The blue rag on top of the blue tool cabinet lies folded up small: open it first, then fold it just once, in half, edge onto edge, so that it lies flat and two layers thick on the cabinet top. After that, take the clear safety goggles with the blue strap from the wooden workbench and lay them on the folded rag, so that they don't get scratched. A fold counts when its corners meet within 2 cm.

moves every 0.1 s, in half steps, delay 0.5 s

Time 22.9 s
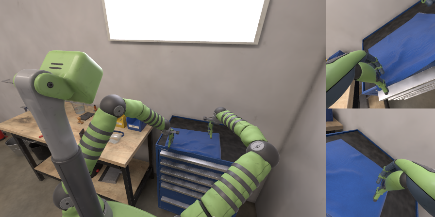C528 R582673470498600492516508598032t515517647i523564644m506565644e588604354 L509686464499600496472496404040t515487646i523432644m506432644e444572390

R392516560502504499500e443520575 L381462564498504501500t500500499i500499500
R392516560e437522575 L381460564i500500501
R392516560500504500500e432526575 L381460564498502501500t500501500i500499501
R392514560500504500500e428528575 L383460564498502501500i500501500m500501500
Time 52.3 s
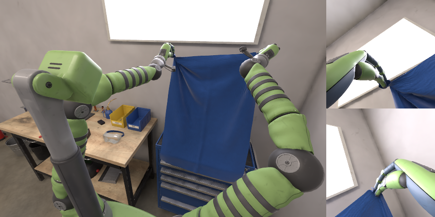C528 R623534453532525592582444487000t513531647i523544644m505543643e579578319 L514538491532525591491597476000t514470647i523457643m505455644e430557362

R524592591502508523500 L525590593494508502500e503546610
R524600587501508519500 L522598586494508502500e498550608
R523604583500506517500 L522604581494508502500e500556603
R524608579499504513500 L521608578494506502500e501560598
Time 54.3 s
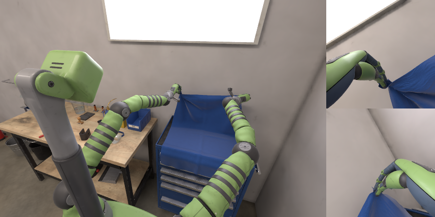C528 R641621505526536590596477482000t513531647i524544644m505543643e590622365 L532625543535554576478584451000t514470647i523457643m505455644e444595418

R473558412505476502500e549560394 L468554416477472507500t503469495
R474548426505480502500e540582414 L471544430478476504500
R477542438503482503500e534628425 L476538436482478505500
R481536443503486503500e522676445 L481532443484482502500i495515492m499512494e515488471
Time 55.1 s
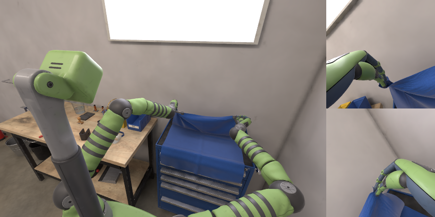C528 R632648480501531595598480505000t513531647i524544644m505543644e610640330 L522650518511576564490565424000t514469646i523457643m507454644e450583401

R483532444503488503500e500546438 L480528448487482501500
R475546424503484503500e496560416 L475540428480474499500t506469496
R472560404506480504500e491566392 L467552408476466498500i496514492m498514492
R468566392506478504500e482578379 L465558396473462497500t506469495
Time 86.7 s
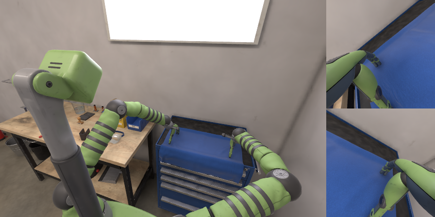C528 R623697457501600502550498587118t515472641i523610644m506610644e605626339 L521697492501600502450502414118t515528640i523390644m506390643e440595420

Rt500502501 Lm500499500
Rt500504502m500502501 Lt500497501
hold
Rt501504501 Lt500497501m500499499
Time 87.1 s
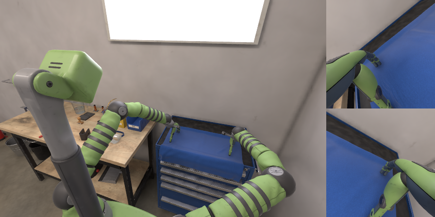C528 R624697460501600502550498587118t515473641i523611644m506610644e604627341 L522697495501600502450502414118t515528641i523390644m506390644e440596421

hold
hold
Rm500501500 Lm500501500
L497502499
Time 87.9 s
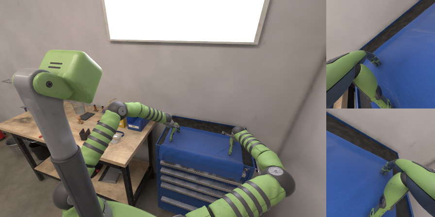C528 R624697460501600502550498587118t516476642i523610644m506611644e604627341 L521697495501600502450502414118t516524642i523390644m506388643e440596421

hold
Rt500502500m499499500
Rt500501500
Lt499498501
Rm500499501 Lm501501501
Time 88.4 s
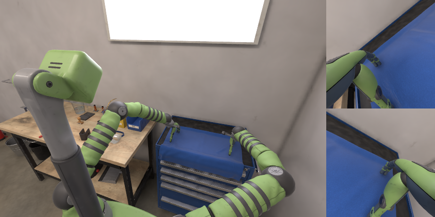C528 R624697460500600501550499587118t516477642i523610644m506612643e604627342 L521697495501600502450502414118t516524642i523390644m506389643e440596421

hold
Lt499498500
Lt499499500
Lm499500500
Rt500502501 Lt500499500
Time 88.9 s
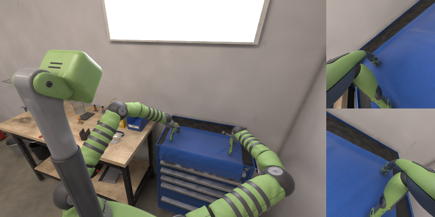C528 R624697460500600501550499587118t516477642i523610644m506611643e604627342 L522697495501600502450502413118t516525642i523390644m506389643e440596421

Lm499500499
hold
Rm501499500
Lt501498501
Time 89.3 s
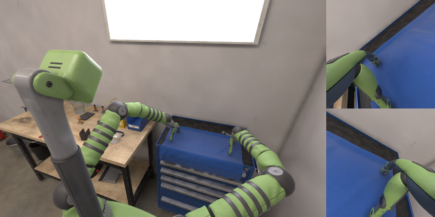C528 R624697460500600501550499587118t516477642i523610644m506611644e604627342 L522697495501600502450502413118t515525642i523390644m507389644e440596421

Rt500501500 Lt501497501
hold
Rt500500499 Lt501496501
hold
hold
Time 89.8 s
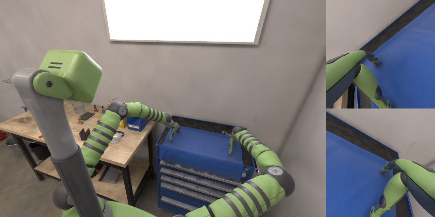C528 R624697460500600501550499586118t516477642i523610644m506610644e604627342 L522697495501600502450502414118t515525642i523390644m506389643e440596421

Rm500499501 Lt500497501
Rt500501501
Rt500502501 Lt500498501m501500501
Lt500499500
Rt500503501 Lt500500499
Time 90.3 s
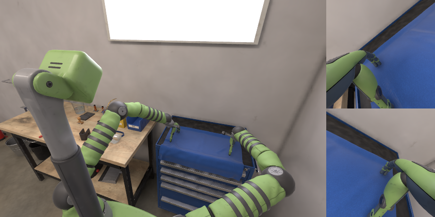C528 R624697460501600502550498586118t516476641i523610644m506610643e604627341 L521697495501600501450502414118t516522642i523390644m506389643e440596421

Rm499500500
Lt500501500
hold
R499502498 Lt500499500
Rt500501500 Lt500498500m499500499
Lt501498501
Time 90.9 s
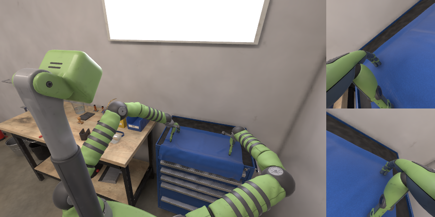C528 R624697460501600502550498586118t516477642i523610644m506610644e604627341 L521697495501600502450502413118t516523642i523390644m506389644e440596421

hold
Rt500499500
Lt500498501m501500501
Lt500498500
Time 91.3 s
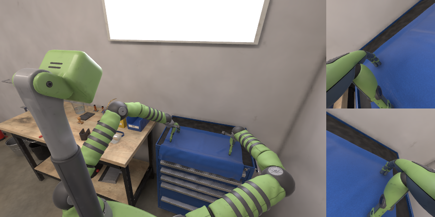C528 R624697460500600501550499587117t516478642i523610644m506610644e604627342 L522697495501600502450502413118t516523641i523390644m506389644e440596421

Rm501500500 Lt500499499
Lt500500499
Rt501500499 Lt500499500
Lt500499501
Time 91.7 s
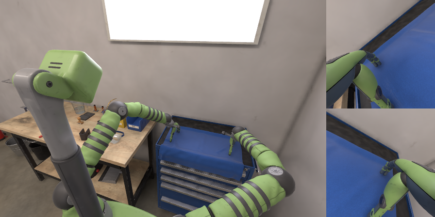C528 R624697460500600502550498587118t516477642i523610644m506610644e604627342 L522697495501600502450502414118t516523642i523390644m506389643e440596421

Rt500501500 Lt500498501
Rt500502501
Lt501498501
Rt500503501m499500500
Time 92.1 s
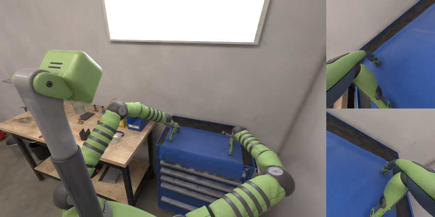C528 R624697460500600502550498586118t516476642i523610644m506610644e604627342 L521697495501600502450502413118t516523641i523390644m506389644e440596421

Rt500503501 Lm499501499
Lt501500500
Lt500501499
Lm500499500
hold
Rt500501500 Lm501499501
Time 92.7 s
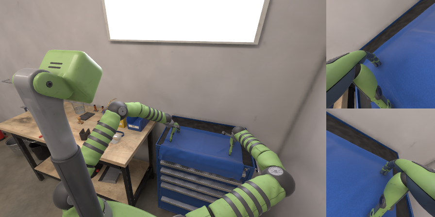C528 R624697460500600501550499587117t516478642i523610644m506611643e604627342 L521697495501600502450502414117t516522642i523390644m506390643e440596421

hold
hold
R499484498t500503501i500498500m500496500 L497484499t500496502i500502500m500504500
R501468502t500504502i500497500e497496503 L499468503t500490503i500503500
R510452520500498500500t499508503i500492500m500492500e491500523 L501454521498498501500t499482502i500508500m500508500
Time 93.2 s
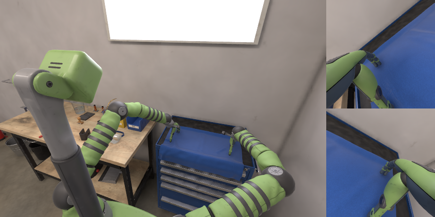C528 R624697460500600501550499587117t516478642i523610644m506611643e604627342 L522697495501600502450502413118t516524641i523390644m506389644e440596421

R517448539498496501500t499512500i500488500m500488500e485512544 L504450544496496501500t499488500i500512500m500511500
R526460558494494502500t499509499i500488500m500488500e475528576 L507464564493494503500i500512500m500512500
R531480570493492503500t500505498i500488500m500488500 L510482577491492504500t500495500i500512500m500512500
R532494573491492504500t500506500i500488500m500488500 L512494581491492504500i500512500m500512500
R533500571491490504500t500506501i500488500m500488500 L511502579491492504500t500496501i500512500m500512500
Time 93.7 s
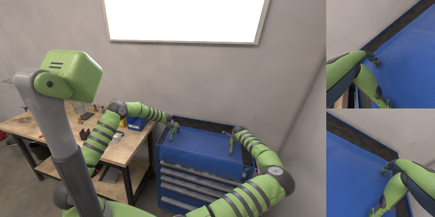C528 R624695460500600501550499587111t516481643i523608644m506607643e604626342 L522695496501600502450502413109t516517644i523392644m506393644e439596421

R529502564493492503500i500488500m500488500 L507502570493492503500i500512500m500512500
R522502552494492502500i500488500m500488500 L505504558494492502500i500512500m500512500
R512502532496496501500t500505499i500488500m500488500 L501502536t500495498i500512500m500512500
R505502513t500506501i500488500m500488500 L498502518t500494501i500512500m500512500
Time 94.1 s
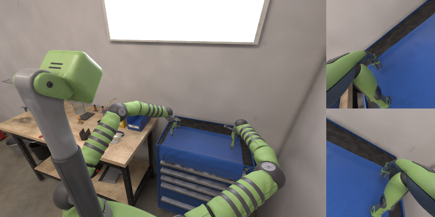C528 R629689469499600498547502588085t515492643i523592644m506592643e599631355 L523690506499600498453498412082t515505643i523408644m506408644e440606427

R501510502t500511501i500495500m500495500 L497508503500500500500t500490502i500505500m500505500
R499516498t500511501i500495500m500495500 L497518499t500488502i500505500m500505500
R497516499t500512501 L497518497t500489501m500503500
Rt500504501i500496500m500498500 Lt500489500
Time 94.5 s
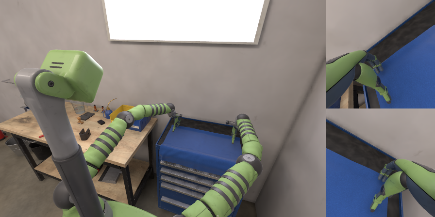C528 R633690479496600494543507590064t515497644i523576644m506576643e589637372 L525690517497600493457493410065t515504644i523424644m506423644e447621431

Rt500515501i499489497m500494498 Lt500496500i499505499m500503499
Rt500504500i499500500m501500500 Li500501500m500501500
Rt500507500i499497499m500498499 Lt500497501i500501500m500501500
Rt500497499i501506501m500502501 Lt500498500i501498500m500499500
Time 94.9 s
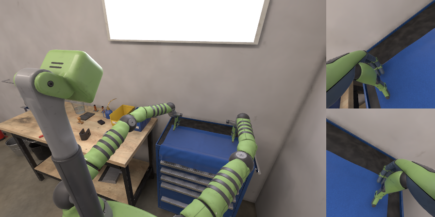C528 R634692480496600493542508590043t515509646i523567644m506567644e588639373 L525692518497600493457492410045t515492646i523433644m506432644e448623431

Rt500498500i501503501m500501501 Li500499500
hold
R496498495
hold
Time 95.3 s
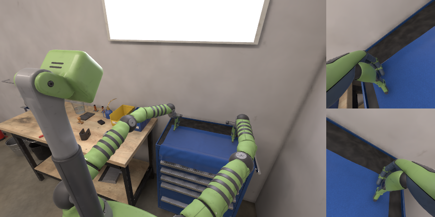C528 R634693481496600493543508590029t515519647i522561643m506564643e588639373 L525693518497600493457492410035t515486646i523436643m506435643e448623431

hold
hold
hold
R497504497 L497506499
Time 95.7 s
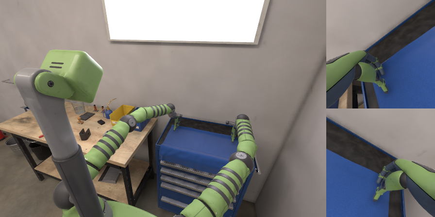C528 R634693481496600493543508590033t515517647i523565644m506565644e588639373 L525693518497600493457492410034t515484647i523435643m506435643e448623431

R497512497 L497514499
R497518497 L497520499
R497520497 L497518497
L497512497
R497506499t500502500i500497500m500498500 Lt500498500i500502500m500502500
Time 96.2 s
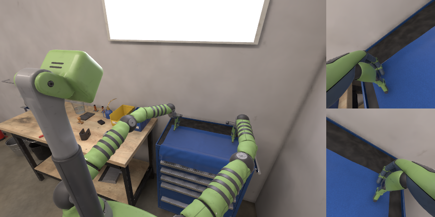C528 R634693480496600493543508590034t515516647i523565644m506565644e589639373 L525693518497600493457492410034t515484647i523435643m506435643e448623431

R498502501t500505500i499496499m500498499 L497502499t500494501m500501500
R499502503t501515500i499491497m500495498 L496502501t500485501i499508498m500504499
R498500505t501527500i498485495m500492497 L499502503t501474499i498514495m500507497
R498500505t502530498i498484494m500490497 L498502505t502470498i498516494m500509497
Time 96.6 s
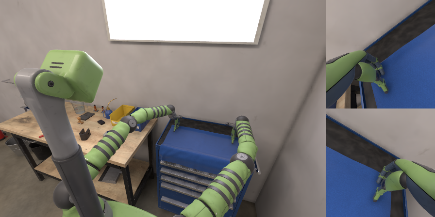C528 R634696480496600493543508590033t515516647i523565644m506565644e589641372 L525696518497600493457492410034t515484647i523435643m506435643e448624432

R498500507t502527497i498486496m500490498 L500502504t502474497i499513496m500510498
R500502506t501514498i499492499m500492500 L500502504t501485498i500509499m500508500
R500502506t500484500i502504504m500502504 L500504504t500492499i500507500m500504501
R500502504t500482499m500504503 L500504504t500496499i500505500m500502501
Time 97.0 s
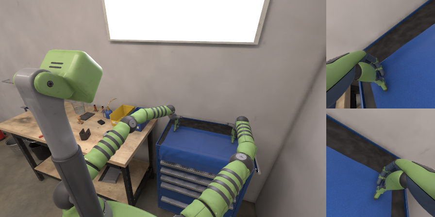C528 R634697481496600493543508590014t515528647i522555641m506560642e588641374 L525696519497600493457492410016t515472647i522443641m506439642e448625432

Rt500481499 Lt500498499i499503500m500501501
Rt500488499 Lt500499499i500502501
Lt501500500i500501501m500501501
Ri500502501 Li500501501
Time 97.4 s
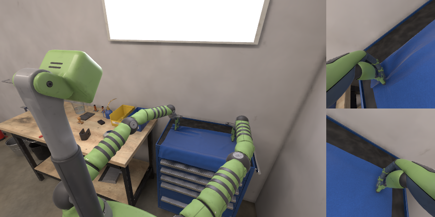C528 R635696482496600493542508590000t515539647i522550641m506551642e586642377 L526696520497600493457492410000t515462647i523449641m506448641e450628432

Rt500496499i500501500 Lm500501501
R497500497t500505500i499497499m500499499 Lt500501500
Rt500512500i499494498m500497499 Li500501500
Rt501515500i499493498m500496499
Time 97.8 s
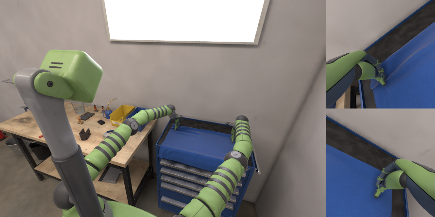C528 R635697483496600493543508590015t515524646i523554643m506555643e585642378 L526697520497600493457492410000t515465646i523450643m506449642e450629432

Rt500501500i501504501m500501501
Rt500495500
Rt500493500
Rt500494500i500502501
hold
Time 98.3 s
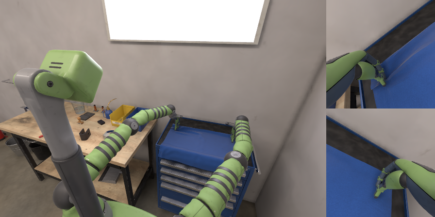C528 R635697483496600493543508590007t515529646i522550642m506553643e584642378 L526697520497600493457492410001t515466646i523450643m506450643e450629432

Rt500496499
hold
hold
R497492497t500495500i500503500m500502500 L497492497
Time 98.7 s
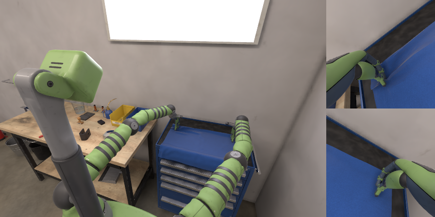C528 R635697483496600493543508590011t515528646i523555643m506554644e584642378 L526697520497600493457492410001t515466646i523450643m506450643e450629432

R496482495t500493500i500504500m500503500 L497486497t501494500i499504499m500502500
R495478491t500489500i500508501m500506500 L498480501502500499500t501484498i498510496m500505498
R492476486t500495500i500503500m500503500 L500478504504500499500t502473496i497515493m500508496
R490484480t500495500i500505500m500506500 L502482510506500498500t502470494i496517491m500509495
R490490478t500499500e527498470 L502490512506500498500t503470495i496517492
R489496476t500496500i500506500m500506500e528498472 L501494515506500498500
R490498478 L501494513506500498500i498518492m499509496
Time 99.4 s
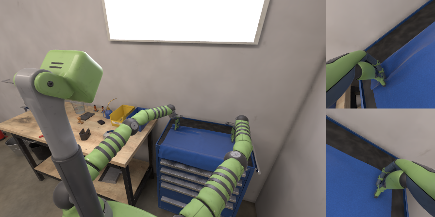C528 R635696483496600493542508590019t515523647i523557644m506557644e585641378 L526696520497600493457492410000t515465646i523451643m506451643e450629432

R492496484t500498500 Lt504470494
R494496489 L498498501504500499500
L497498499i495515492m499510495
hold
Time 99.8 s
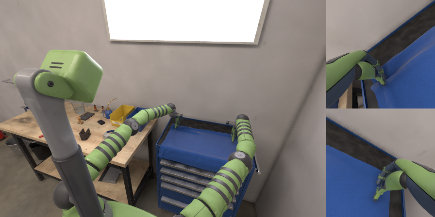C528 R634694480497600493543508590030t515518647i523563644m506563644e589640372 L527694523498600495457495410000t514463646i521451643m507451643e452630431

hold
hold
hold
hold
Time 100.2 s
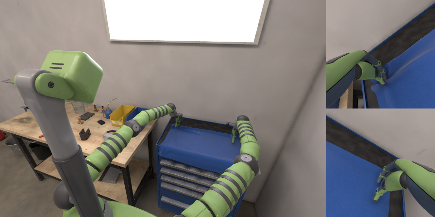C528 R633694478497600493543508590036t515515647i523567644m506566644e592639369 L527693524498600497457497410000t514463646i525455643m506451643e452631431

L496498495
hold
L496498495
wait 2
R494500489
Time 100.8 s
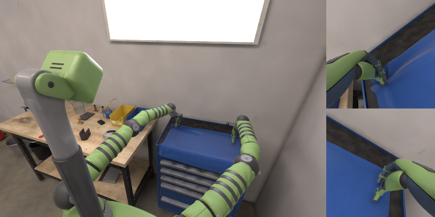C528 R633694478496600493543508590036t515515647i523567644m506566644e592639369 L528693524499600498457497410000t514463646i525455643m505451643e452631431

R491506482498500501500
R492514479
R492520486
hold
Rt500503500i500497500m500498500
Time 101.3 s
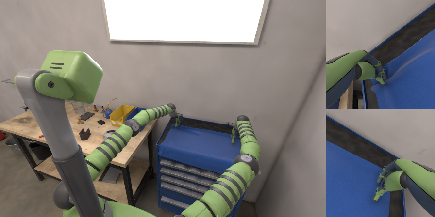C528 R633694478496600493543508590036t515515647i523567644m506566644e592639369 L528693524499600498457497410000t514463646i525455643m505451643e452630431

R497502499t500506500i500497499
R498502501t500502500i500499500
R499502503498500501500t500502500
R499502503t500512501i499493499m500496499
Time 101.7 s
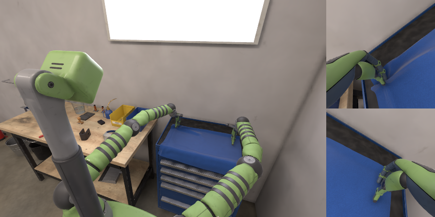C528 R632696476496600492543509590036t515515647i523567644m506566644e594639366 L528693524499600498457498410000t514463646i525455643m505451643e452631431

R500502504496500501500t501524500i499487496m500493498
Rt502531498i498483494m500491497
R500502504496500501500t502528497i498486495m500491497
R499504503i499491499m500491499
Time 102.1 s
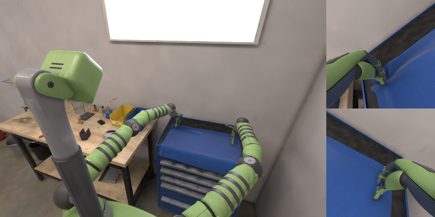C528 R632697476496600492543509590030t515519647i523564643m506564643e594639366 L527693524499600498457498410000t514463646i525455643m505451643e452631431

R500504504496500501500t500488500i502507505m500503504
R500504504496500501500t500488500i502503504m500500504
R500504504494500502500i501500502m500499502
R499502503t500505499i500498499m500499499
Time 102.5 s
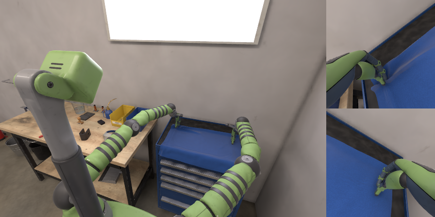C528 R633696477495599491542510590000t515539647i522551639m506556641e592640369 L527693524499600498457498410000t514463646i525455643m505451643e452631431

R499502503494500502500t501519497i498493496m500497497
R499502503t502531495i497488494m500494496
Rt503530494i497486494m499492497
Rt503527494i498485494m499491497
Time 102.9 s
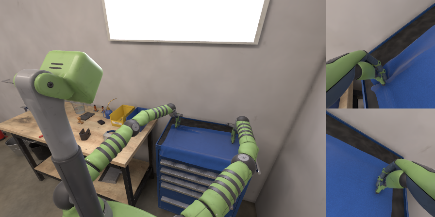C528 R633697478494599489542512590004t515534646i523553643m506553644e589641373 L527693524499600498457498410000t514463646i525455643m505451643e452631431

Rt504527494i498485494
Ri498485494m500491497
Rt504527494i497485494m500490497
Ri497485493
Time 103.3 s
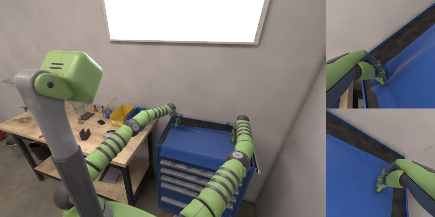C528 R634697478493599487542515589000t514542645i522550642m506551642e584642378 L527693524499600498457498410000t514463646i525455643m505451643e452631431

Rt504528493i496485493m500490496
hold
R497498497
hold
Ri497484492
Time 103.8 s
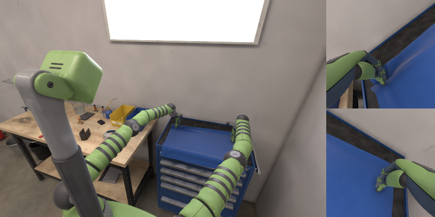C528 R633697479493599486542515589000t513543645i523547642m505549643e584642378 L527693524499600498457498410000t514463646i525455643m505451643e452631431

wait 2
R500500500505500496500t505529493 L495502498
R503502503509500495500 L493508498502500499500
R503500503512500493500 L493514498
R500500500512500493500m500490495 L495516498
R497500497512500493500 L495516498
R496500495513500495500i498485493m500490496 L496512500i494514493
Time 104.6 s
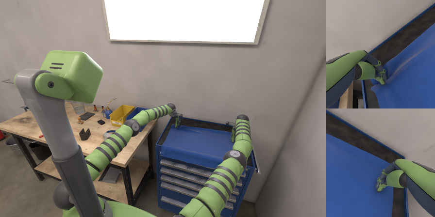C528 R634697479493599487542515589000t513542645i521547642m505549643e584642378 L527693524499600498457498410000t514463646i525455643m505451643e452631431

R497500499513500495500t504520497i499489495m500493497 L497506503504500499500t503479497i495510495m500507497
R500500504511500496500t503504500i500495499m500496499 L500504506506500498500t502494499i497502498m501502499
R500500511509498496500t501488502i500506501m500505500 L502502510507500495500t502508500i500493500m501495500
R502500512t501492501i500501501m500500501 L502502510507500495500t502506500i500496500m501498500
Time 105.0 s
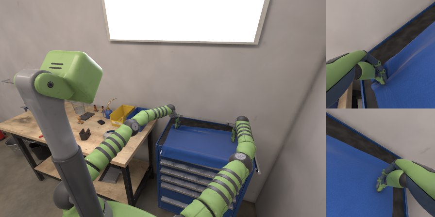C528 R635697480497600493543508590000t513542645i521547642m506549643e590641372 L527696524499600499457498410000t514463646i525455643m505451643e451630431

R501500513504500499500t501487501i500506501m500505501 L502500510507500495500t501512501i500491501m501492501
R501502513t502491500i500502500m500501500 L502500510509500496500t501507501i500497501m500498501
R501502515504500499500t502486501i500508500m500507500 L502500512509500496500t501512500i500493500m500494500
R504502516t502492500i500502500m500502500 L503500514511500496500t501508500i500498500m500498500
